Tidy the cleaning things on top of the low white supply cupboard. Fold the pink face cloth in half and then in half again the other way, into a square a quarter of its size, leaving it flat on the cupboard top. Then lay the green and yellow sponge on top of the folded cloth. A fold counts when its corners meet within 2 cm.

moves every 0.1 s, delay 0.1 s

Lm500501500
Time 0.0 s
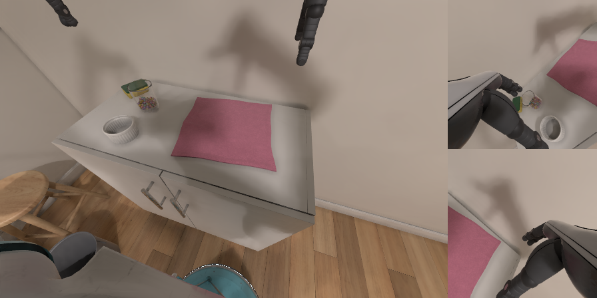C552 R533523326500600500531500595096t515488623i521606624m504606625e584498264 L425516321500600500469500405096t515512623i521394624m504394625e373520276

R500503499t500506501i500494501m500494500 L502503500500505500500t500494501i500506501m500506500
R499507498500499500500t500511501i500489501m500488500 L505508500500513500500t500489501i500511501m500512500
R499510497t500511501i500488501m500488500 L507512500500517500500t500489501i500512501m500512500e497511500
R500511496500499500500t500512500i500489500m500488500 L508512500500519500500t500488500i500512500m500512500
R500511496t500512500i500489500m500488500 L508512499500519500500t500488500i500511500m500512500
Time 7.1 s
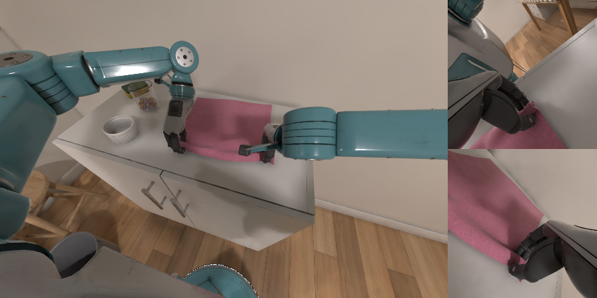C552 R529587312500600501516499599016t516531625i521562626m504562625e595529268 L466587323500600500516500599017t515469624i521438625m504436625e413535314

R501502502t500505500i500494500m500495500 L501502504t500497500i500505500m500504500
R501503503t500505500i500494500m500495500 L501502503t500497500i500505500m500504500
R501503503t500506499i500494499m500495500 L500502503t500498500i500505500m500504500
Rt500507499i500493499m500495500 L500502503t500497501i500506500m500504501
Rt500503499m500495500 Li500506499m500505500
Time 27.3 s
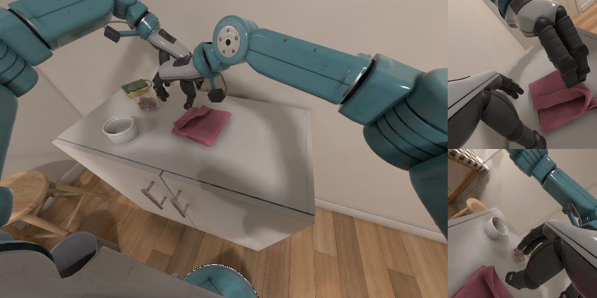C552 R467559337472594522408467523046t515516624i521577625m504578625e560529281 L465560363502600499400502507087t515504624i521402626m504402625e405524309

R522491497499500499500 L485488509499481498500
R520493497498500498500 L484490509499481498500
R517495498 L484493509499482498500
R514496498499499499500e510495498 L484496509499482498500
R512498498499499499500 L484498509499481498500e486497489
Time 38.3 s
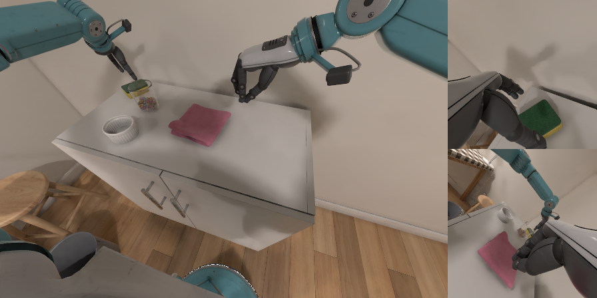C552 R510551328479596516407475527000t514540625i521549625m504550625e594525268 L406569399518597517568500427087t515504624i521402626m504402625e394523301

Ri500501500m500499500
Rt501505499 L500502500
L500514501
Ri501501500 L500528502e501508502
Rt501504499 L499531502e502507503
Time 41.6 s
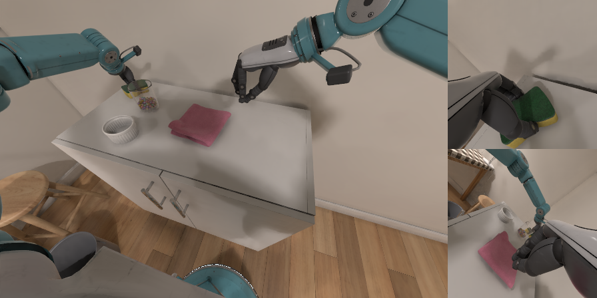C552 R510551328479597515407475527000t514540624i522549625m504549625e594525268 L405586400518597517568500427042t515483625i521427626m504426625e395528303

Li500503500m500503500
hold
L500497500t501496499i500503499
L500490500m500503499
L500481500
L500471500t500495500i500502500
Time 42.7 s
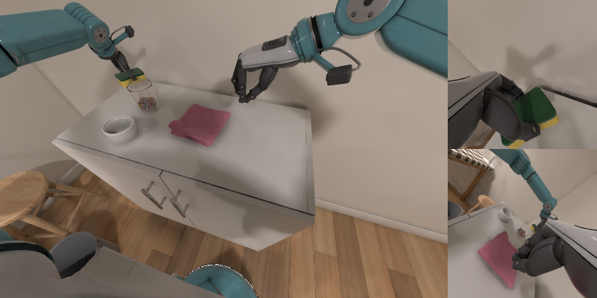C552 R510551328479597515407475527000t514540624i522549625m504549625e594525268 L406573400518597517568500427046t515487625i521425626m504426626e394524302

hold
L500500500
L501495499500501500500
L505477496500504500500
L511461493500507500500e496485493
L519457487500510500500e494482492
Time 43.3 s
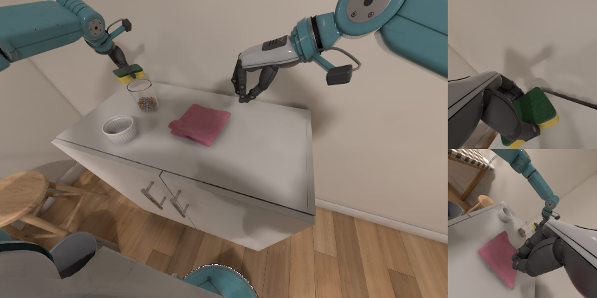C552 R510551328479597515407475527000t514540624i522549625m504549625e594525268 L407567399519597516565500424046t515487625i521425626m504426626e394523301

L526463482500512500500
L532476477500514500500
L537489473499516500500
L540496471499516500500
L541499471500516499500e492500492
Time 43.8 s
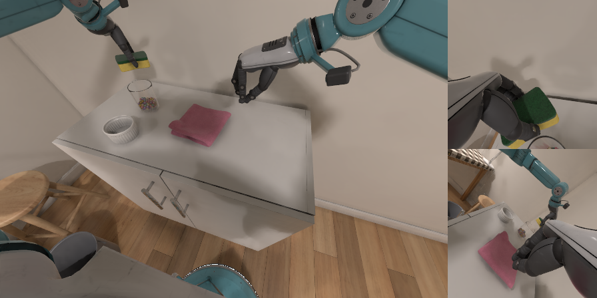C552 R510551328479597515407475527000t514540624i522549625m504549625e594525268 L423553387522597511544500410046t515487625i521425626m504426626e389518296

L542500471499516499500e494498493
L542501471499517500500e497500497
L542500471499517500500e498498497
L541501471499516499500
L541500471500516499500
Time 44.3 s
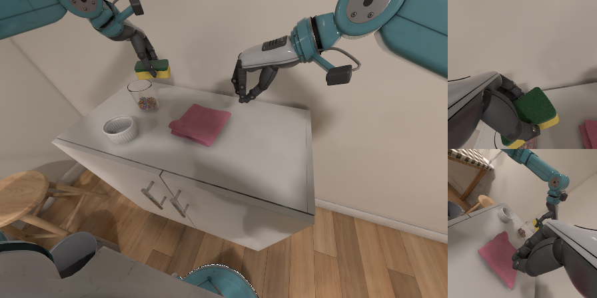C552 R510551328479597515407475527000t514540624i522549625m504549625e594525268 L446553371524597504515500401046t515487625i521425626m504426626e386517293

L541501471500516500500
L541500471499517500500
L541503472499516499500e508495506
L539512473499515499500e507497506
L534523476500513500500e508501508
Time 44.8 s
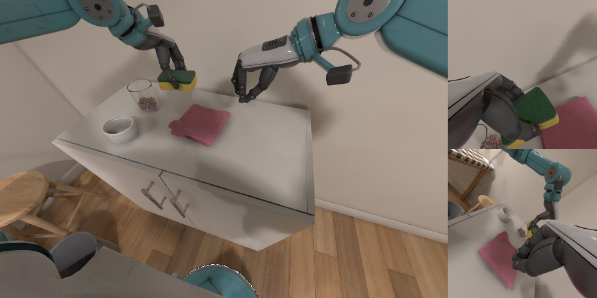C552 R510551328479597515407475527000t514540624i522549625m504549625e594525268 L468554355524597497486500401046t515487625i521425626m504426626e389516295

L525535482500509500500e506507508
L517542488500506499500e503511507
L510541492499504499500
L507534495
L505525497500501500500
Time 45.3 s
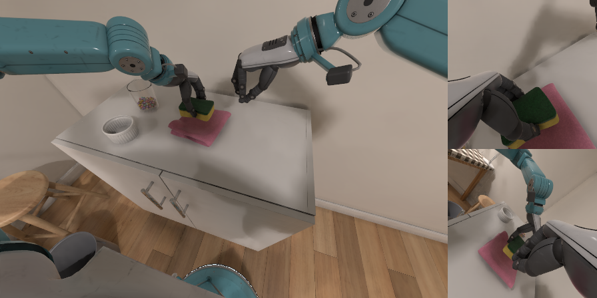C552 R510550328479597515407475527000t514540624i522549625m504549625e594525268 L479573347524597493472500404046t515487625i521425626m504426626e392519299

L503518497
L502510499500501500500
hold
L500500500
hold
hold
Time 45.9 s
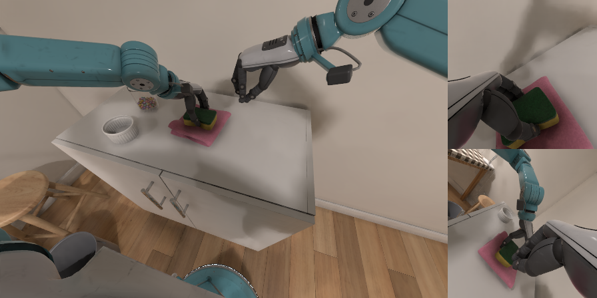C552 R510550328479597515407475527000t514540624i522549625m504549625e594525268 L480580346524597493471500404046t515487625i521425626m504426626e393522301

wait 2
R501500500i501503501
R504499498t500499500i501509503m500504501 Lt500497500i500501500m500499500
R508497496t500485501i502522504m499515502 Lt500506501i500490501m500489501
R511496495t501475501i501532501m500531501e509496493 Lt500515500i500481500m500481500
R511496495t501470499i500529499m500526500 Lt500515499i500481499m500481499
R510497495i499519498m500515499 Lt500511499m500487499
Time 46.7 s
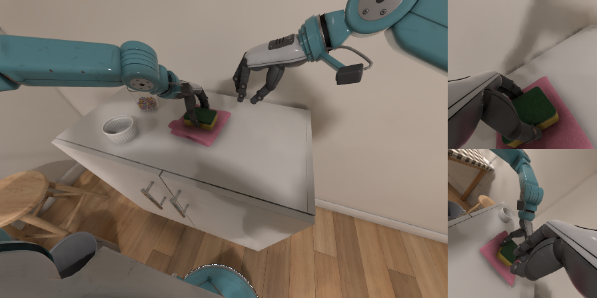C552 R513550326479596516407475527025t514527625i523568629m504565627e596524267 L480580346524597493471500404064t515494625i521414627m504415627e393522301

R510497495t500489499i499509498m500510499 L500499500
R511497495t500497500 L500491500
R511496495 L500480500
R510496495i499500499m500501500 L499470499
R510497495i499499499e504499497 L498461496t500499500e497484493
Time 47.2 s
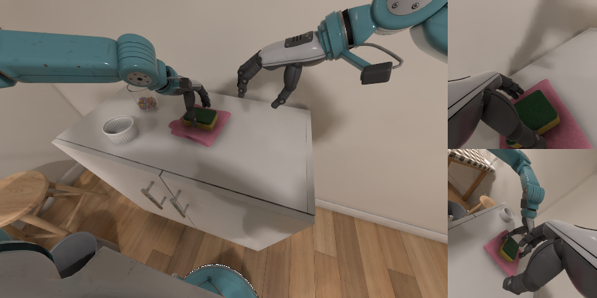C552 R519548324479596516407475527064t515507624i522587626m504586625e601524263 L480576346524597493471500404088t515505624i521402626m504402626e393521301

R510497495e508498493 L496457490e494482491
R511497495 L494455483e492485488
R511497495 L491457476e489489486
R510497495 L489462473e489490485
R506498496 L493478482
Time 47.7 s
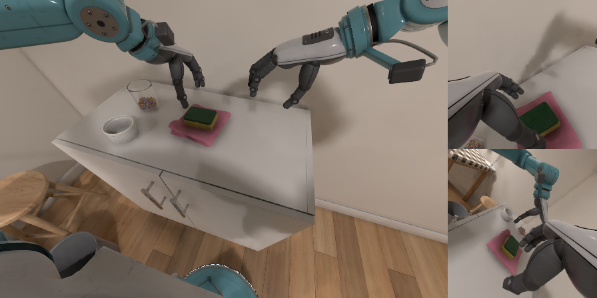C552 R525546321479596516407475527063t515507624i521586625m504586626e605524259 L477553339524597493471500404087t515504624i521402625m504402626e389514295

L498493494
hold
hold
hold
hold
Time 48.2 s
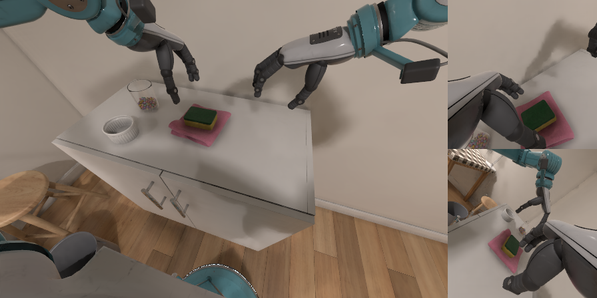C552 R526546320479596515407475527063t515507624i521586625m504586626e606524258 L475547334524597493471500404087t515504624i521402625m504402626e387512292

hold
hold
hold
hold
hold
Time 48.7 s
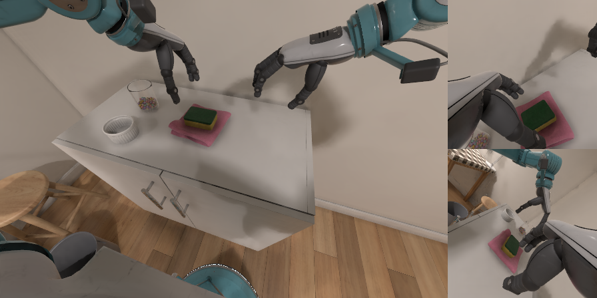C552 R526546320479597515407475527063t515507624i521586625m504586626e606524258 L475547334524597493471500404087t515504624i521402625m504402626e387512293

hold
hold
hold
hold
hold
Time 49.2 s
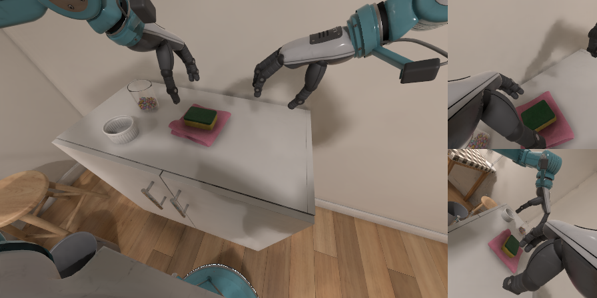C552 R526546320479597515407475527063t515507624i521586625m504586626e606524258 L475547334524597493471500404087t515504624i521402625m504402626e387512293

done
